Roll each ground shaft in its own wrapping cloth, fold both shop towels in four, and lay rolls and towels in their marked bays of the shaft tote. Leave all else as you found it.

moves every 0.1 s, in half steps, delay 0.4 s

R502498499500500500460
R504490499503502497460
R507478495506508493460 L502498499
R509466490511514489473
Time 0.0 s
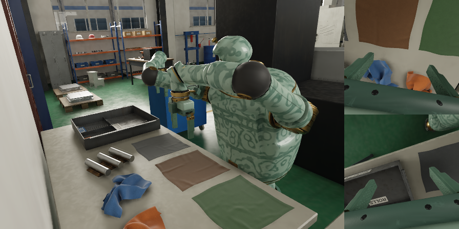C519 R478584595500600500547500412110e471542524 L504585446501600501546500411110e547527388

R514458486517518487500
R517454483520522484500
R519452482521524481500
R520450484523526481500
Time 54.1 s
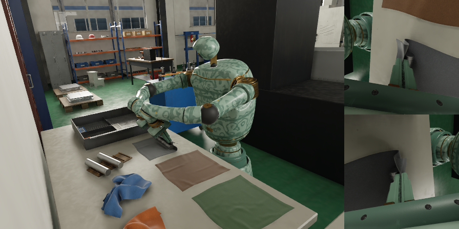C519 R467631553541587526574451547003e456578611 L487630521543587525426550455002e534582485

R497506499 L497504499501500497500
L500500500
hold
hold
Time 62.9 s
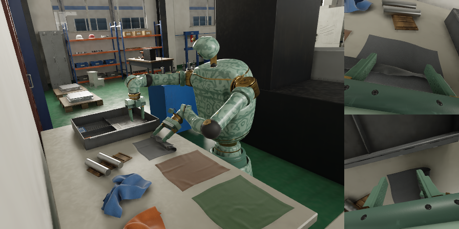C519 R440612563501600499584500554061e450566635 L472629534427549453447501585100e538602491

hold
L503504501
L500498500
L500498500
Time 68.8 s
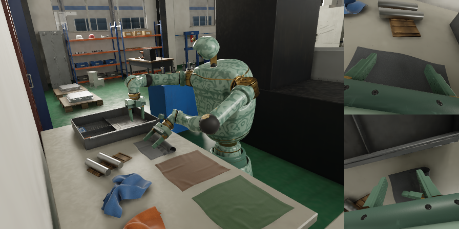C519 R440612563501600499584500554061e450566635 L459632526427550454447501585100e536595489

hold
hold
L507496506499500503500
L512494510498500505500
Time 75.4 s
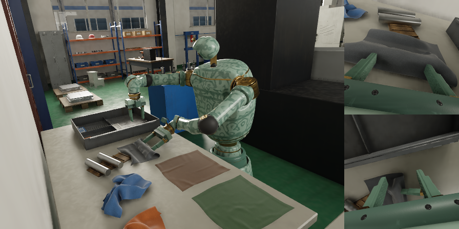C519 R440612563501600499584500554061e450566635 L457636524421536450447501585100e535596491

L482504488
L482504488
L488502492
hold
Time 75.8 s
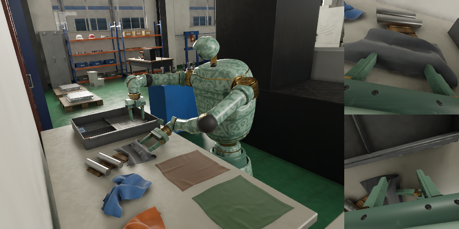C519 R440612563501600499584500554061e450566635 L453637522421536450447501585100e534595491

hold
hold
R500498500500500500510 L508492505
L518486512
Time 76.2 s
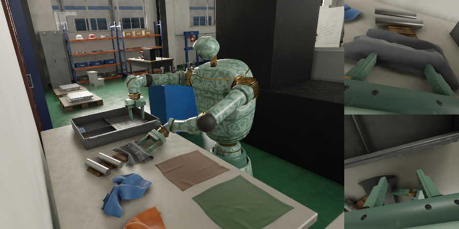C519 R440612563501600499584500554061e450566635 L449638520421536450447501585100e533594492

R503498501 L528478517502500499500
R503498501501500502500 L534474517503500497500
R501498497 L540470510503500492500
R499498492 L546470502506500489500
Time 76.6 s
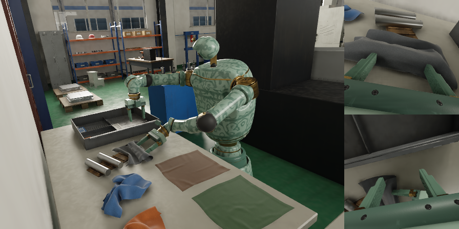C519 R440612563501600499584500554071e450566635 L450637520421537450447501585100e533594491

R498498488 L551468487508500488500
R496500484 L553466475508498486500e529478459
R495500481 L552468469508498486500e534472455
R495498481 L552472467509500486500
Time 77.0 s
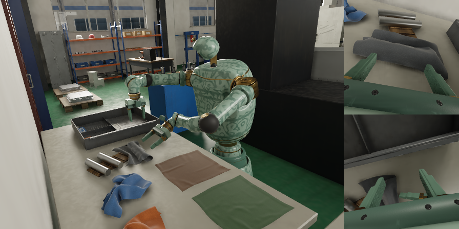C519 R440612563500600500584500554071e450566634 L458632523423541451447501585100e535594489

R496498478 L553472465510500488500
R497498475 L554474467508502488500
R498500467 L553476465509504490500
R499502460 L553476460510504492500
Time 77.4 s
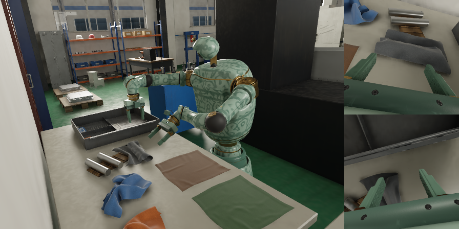C519 R439612559500600500584500554071e450566631 L468625518427551454447500585100e542590480

R500506451 L557476454510504494500
R502508444 L557476454510506494500
R504510438 L556480455510506494500
R507510435 L550482457510506494500
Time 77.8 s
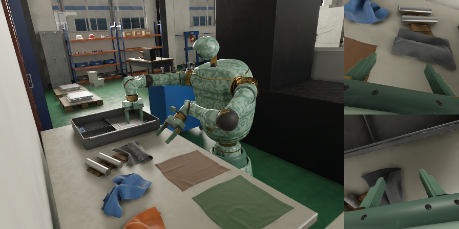C519 R438612553500600500584500553071e451565625 L479620510430559460449499586100e552585471

R508512437 L541486463509506495500
R510514436 L533490470509506495500
R511516440 L523496481507506495500
R515518445 L512498487507506497500
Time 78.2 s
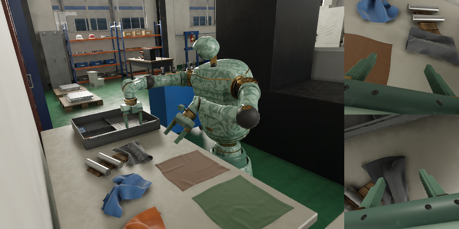C519 R438614541500600500584500554071e454565613 L491616501431565467452494588100e570579462

R514520454 L506498493
R513520461 L503498497503502501500
R510516470 L502500499
R507512480 L502500499503502501500
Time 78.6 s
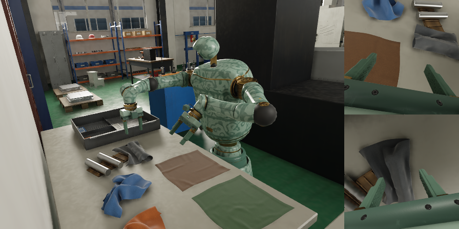C519 R440617528500600500584500554071e461566599 L497614495432569474456491589100e585576459

R505506490
hold
hold
hold
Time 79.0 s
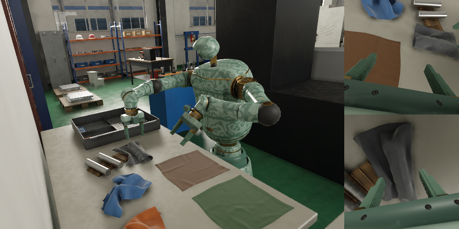C519 R443621520500600500584500554071e468568589 L497614494432569477458489590100e588575458

R502504499500500500492
R504510499
R505518496
R507522495
R509526495
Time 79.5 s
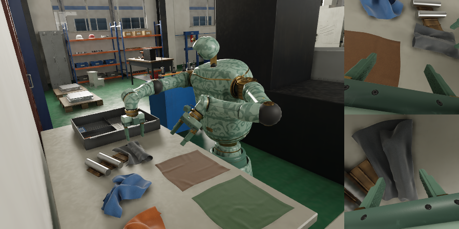C519 R443622520500600500584500554071e469568588 L497614494432569478458488590100e589575458

R507528495
R506526498
R507522497
R505516496
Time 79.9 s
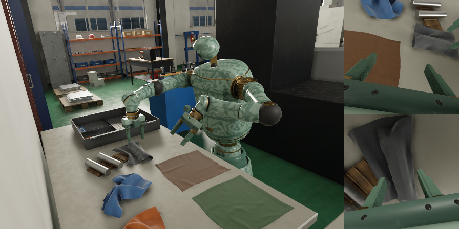C519 R444625519500600500584500554063e470570587 L497614494432569478458488590100e589575458

R503512497
hold
R503500501
hold
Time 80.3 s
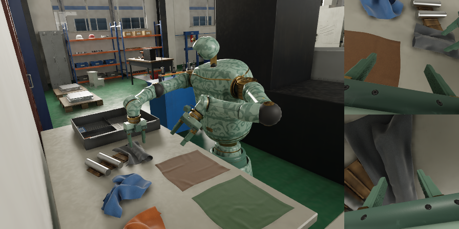C519 R445631518500600500584500554063e471574586 L497614494432569478458488590100e589575458

hold
hold
R500502500
R501506502
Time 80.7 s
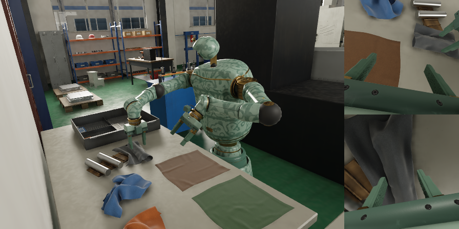C519 R446633517500600500584500554063e471575585 L497614494432569478458488590100e589575458

R501510502
R501510502
R502510499
R500508500
R500508500
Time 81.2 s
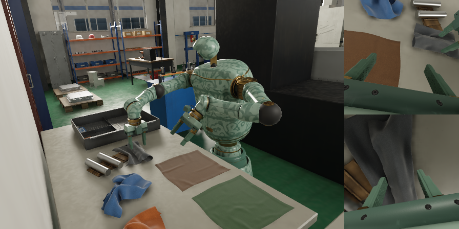C519 R446633517500600500584500554063e471575585 L497614494432569478458488590100e589575458

R501508502
R501510502
R501508502
R501508502
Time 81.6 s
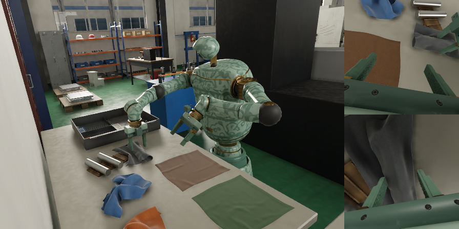C519 R446636517500600500584500554063e472576585 L497614494432569478458488590100e589575458

R501508502
hold
hold
hold
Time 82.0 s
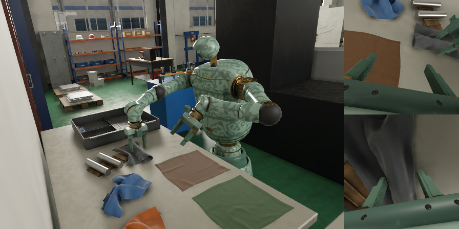C519 R446638517500600500584500554063e472577585 L497614494432569478458488590100e589575458

R499500498500500500484
R497500499
R499498498
R500498500
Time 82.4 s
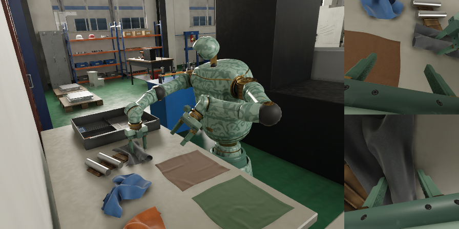C519 R446639518500600500584500554063e472578585 L497614494432569478458488590100e589575458

hold
hold
hold
hold
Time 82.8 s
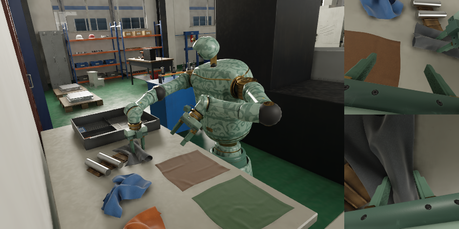C519 R445639517500600500584500554047e473578584 L497614494432569478458488590100e589575458

R501498502498500501490
R501498502500500500490
R501498502500500500490
R502498499500500500490
R500498500500500500490
R500498500500500500490
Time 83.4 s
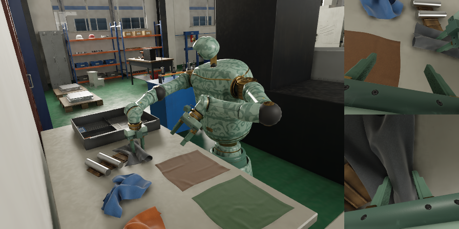C519 R445639517500600500584500554037e472578585 L497614494432569478458488590100e589575458

R503498501500500500490
hold
hold
R500498500
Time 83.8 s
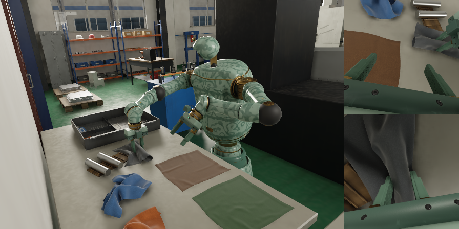C519 R445639517500600500584500554036e472578584 L497614494432569478458488590100e589575458

hold
hold
hold
R506496504
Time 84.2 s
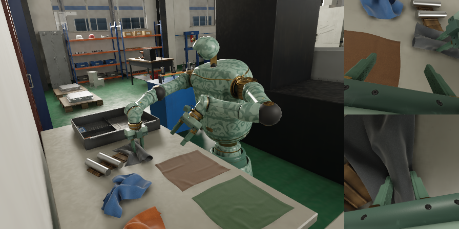C519 R445639517500600500584500554036e472578585 L497614494432569478458488590100e589575458

R511494506
R517492511
R523492515
R527494520
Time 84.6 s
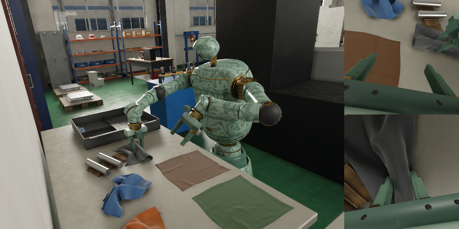C519 R445639517500600500584500554036e473578584 L497614494432569478458488590100e589575458

R529494519
R529494519
R529494519
R529496521
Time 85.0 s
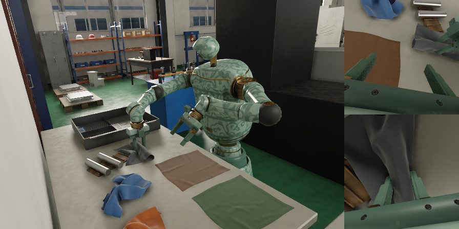C519 R448638519500600500584500554036e469578589 L497614494432569478458488590100e589575458

R531496520
R531496518
R528496517
R529496519
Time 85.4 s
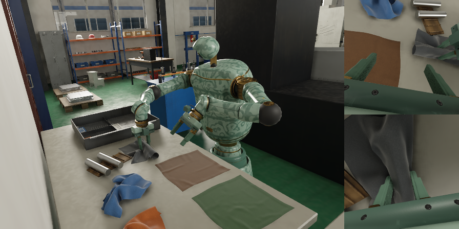C519 R454638523500600500584500554036e464579595 L497614494431569478458488590100e589575458

R529496519
R531496518
R531496518e495514515
R531498518e495514515
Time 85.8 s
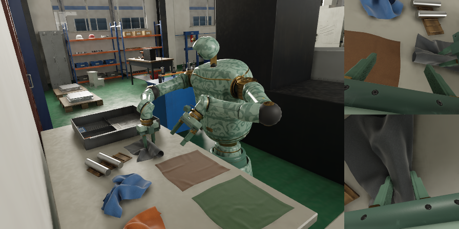C519 R460638527500600500584500554036e462580599 L497614494432569478458488590100e589575458

R531498518
R529498519
R529498519
R525500516
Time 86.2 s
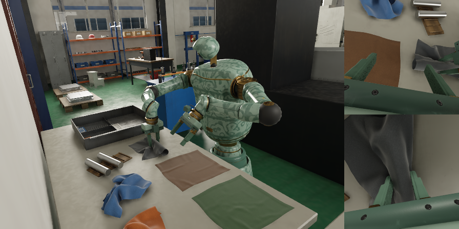C519 R466638530500600500584500554036e460582603 L497614494431569478458488590100e589575458

R522502513
R517502511
R512500508
R507498506
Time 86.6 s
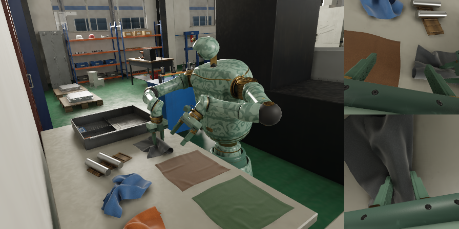C519 R472638534500600500585500553036e459583605 L497614494432569478458488590100e589575458

hold
hold
hold
R500490500
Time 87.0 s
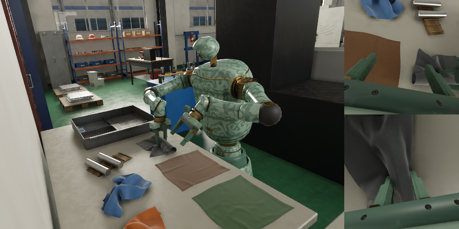C519 R476639536500600500584500554036e459585606 L497614494432569478458488590100e589575458

R500482500
R497470499
R497464497
R493460494
R491460493
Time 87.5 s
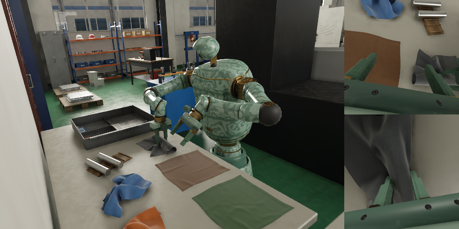C519 R476639536500600500584500554036e458584607 L497614494432569478458488590100e589575458

R486460491
R483460489
R480462486
R477462485
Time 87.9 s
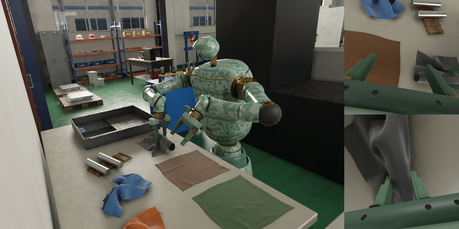C519 R475632536500600500584500554036e458580606 L497614494432569478458488590100e589575458

R476462483
R475464484
R475466484
R475466486
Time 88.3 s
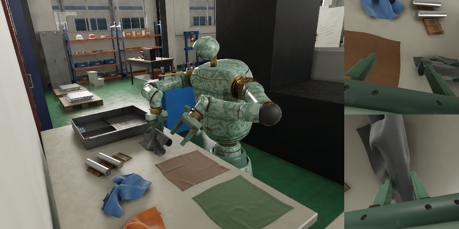C519 R471625533500600500584500554036e458575604 L497614494432569478458488590100e589575458

R475466484
R477466485
R475466484
R475468484
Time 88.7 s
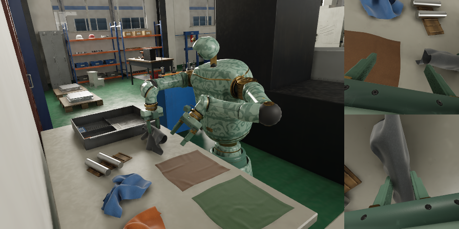C519 R466618530500600500584500554036e459569601 L497614494432569478458488590100e589575458

R473468485
R475468484
R475468484
R475470484
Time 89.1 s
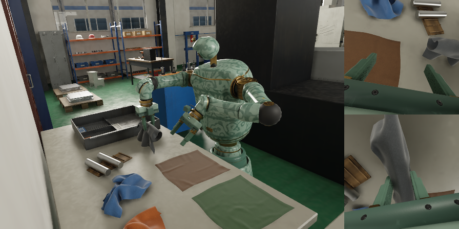C519 R461612526500600500584500554036e461564598 L497614494432569478458488590100e589575458

R475474484499500503500
R480478486
R484480491
R489486494
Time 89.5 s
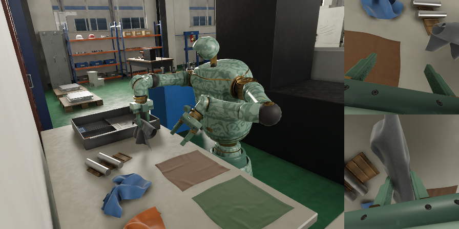C519 R455606523501600500584500554036e464560594 L497614494432569477458488590100e589575458

hold
R499494498
hold
hold
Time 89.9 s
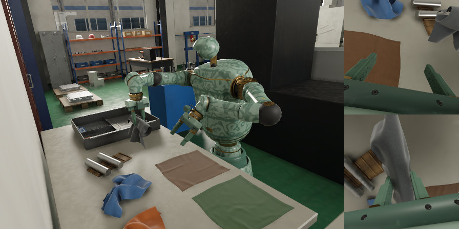C519 R450601520500600500584500554036e468556590 L497614494432569478458488590100e589575458

hold
hold
hold
hold
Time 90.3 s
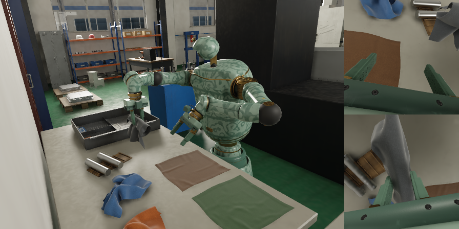C519 R449601519499600500584501554036e469556588 L497614494432569478458488590100e589575458

hold
hold
R501504502
R501512504
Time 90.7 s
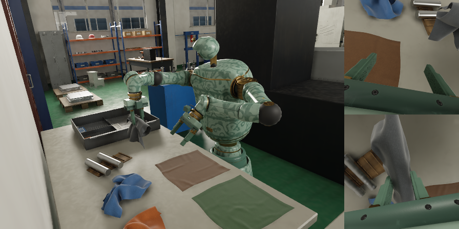C519 R449601519499600500584501554036e469556589 L497614494432569478458488590100e589575458

R503522503499500498500
R503528503
R506532504
R507532506
R507532508
R509530507
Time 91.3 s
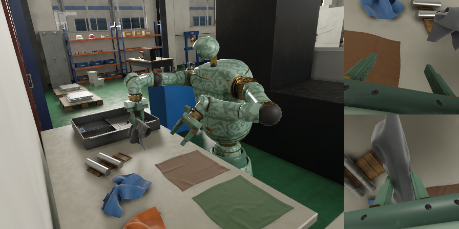C519 R449604520500600500584500554036e468558589 L497614494432569478458488590100e589575458

R514530508
R517528511
R520526514
R525524514
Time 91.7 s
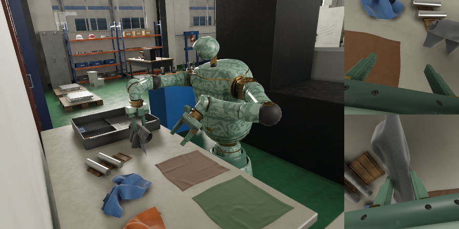C519 R450611520500600499584500554036e466563591 L497614494432569478458488590100e589575458

R525524516
R525524516
R526524518
R529524519
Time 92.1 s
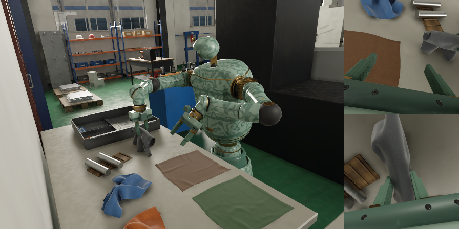C519 R453618522500600499584500554036e464567594 L497614494432569478458488590100e589575458

R528522517
R526520518502500499500
R526520518
R526520518
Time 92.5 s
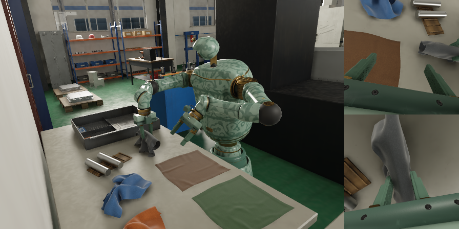C519 R458624525500600499584500554036e461572598 L497614494432569478458488590100e589575458

R528518517
R531518518
R529516519
R529516519
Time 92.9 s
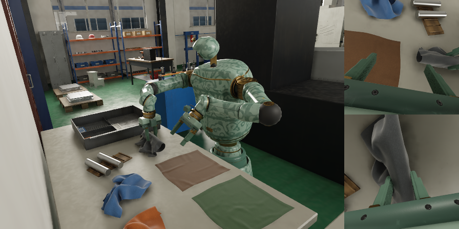C519 R464629529500600500584500554036e460575601 L497614494432569478458488590100e589575458

R531514520
R531512520e499524513
R528510517e500522511
R523508515e499514509
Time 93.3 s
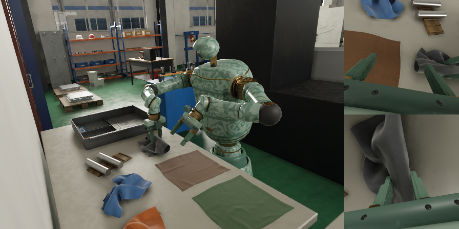C519 R470634532500600500584500554036e459579604 L497614494432569478458488590100e589575458

R518506512e498506507
R514504509e500504504
Re499502503
hold
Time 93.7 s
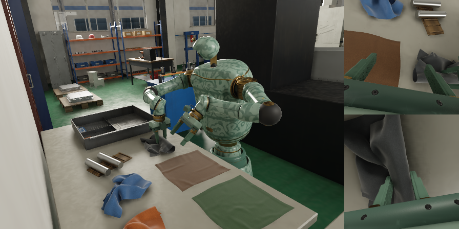C519 R476637536500600500584500554036e458584607 L497614494432569478458488590100e589575458

hold
hold
hold
R503498501
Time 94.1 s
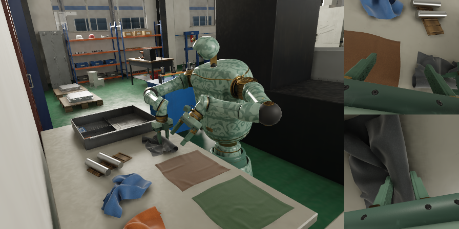C519 R478639538500600500584500554036e458585607 L497614494432569478458488590100e589575458

hold
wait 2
R500500500500500500514
R497500499500500500507
hold
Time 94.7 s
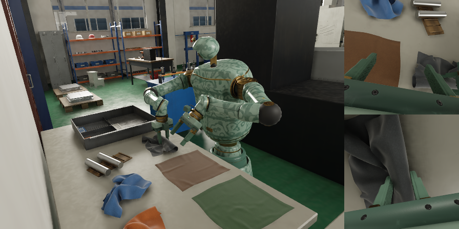C519 R478639538500600500584500554036e458585607 L497614494432569478458488590100e589575458

R500498500
hold
hold
hold
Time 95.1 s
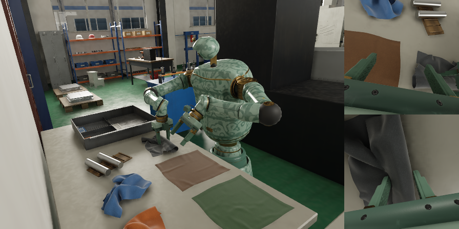C519 R478639538500600500584500554042e458585607 L497614494432569478458488590100e589575458

hold
R497500499500500500510
R495500498
hold
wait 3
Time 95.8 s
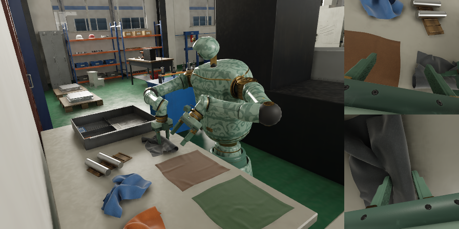C519 R478639538500600500584500554046e458585607 L497614494432569478458488590100e589575458

hold
R500490500
R500480500
R503470501
R503464501
R498460501
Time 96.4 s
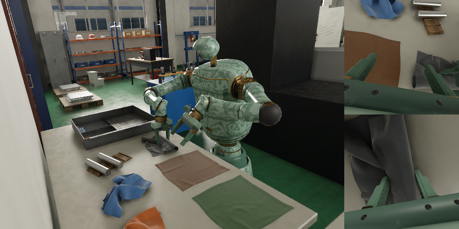C519 R477639537500600500584500554053e458585607 L497614494432569478458488590100e589575458

R496460501
R493462505
R490464506
R480466510
